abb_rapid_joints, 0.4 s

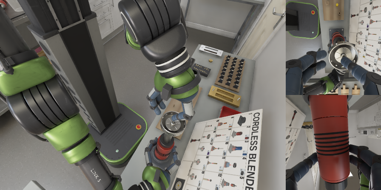R joints 13 22 27 -89 80 -46, 478 -82 899, -32 94 -14, -95 -32 0, 53, tips 0 -35 145, 12 35 147, -12 35 146. L joints -45 14 114 -28 -96 -145, 452 -76 1113, 0 0 -100, 100 2 0, 28, tips 0 23 146, 12 -21 146, -12 -21 147. Torso joints 772. Base. Camera 521 -265 1434, -38 47 -79, 78 63 0
T_ROB_R: MoveAbsJ [13.0,22.0,27.5,-89.0,79.8,-45.5], vmax, fine, tool0;
T_ROB_R: g_MoveTo 53.3;
T_ROB_R: Set_thumb [0.0,-35.3,145.0];
T_ROB_R: Set_index [11.5,35.2,146.6];
T_ROB_R: Set_middle [-11.5,35.0,146.5];
T_ROB_L: MoveAbsJ [-44.8,13.7,113.7,-27.7,-96.1,-144.7], vmax, fine, tool0;
T_ROB_L: g_MoveTo 27.5;
T_ROB_L: Set_thumb [0.0,23.4,146.0];
T_ROB_L: Set_index [11.5,-21.2,146.5];
T_ROB_L: Set_middle [-11.5,-21.3,146.6];
Set_torso [772.2];
Set_base [0.0,0.0,0.0];

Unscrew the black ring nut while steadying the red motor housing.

T_ROB_R: MoveAbsJ [13.0,22.0,27.5,-89.0,79.8,-45.6], vmax, fine, tool0;
T_ROB_R: g_MoveTo 38.4;
T_ROB_R: Set_thumb [0.0,-19.3,141.5];
T_ROB_R: Set_index [11.5,19.9,143.8];
T_ROB_R: Set_middle [-11.5,19.9,143.6];
T_ROB_L: MoveAbsJ [-44.8,14.4,114.4,-27.8,-97.4,-145.4], vmax, fine, tool0;
T_ROB_L: g_MoveTo 27.1;
T_ROB_L: Set_thumb [0.0,23.5,145.8];
T_ROB_L: Set_index [11.5,-21.5,146.5];
T_ROB_L: Set_middle [-11.5,-21.4,146.5];
Set_base [-0.1,0.0,0.0];
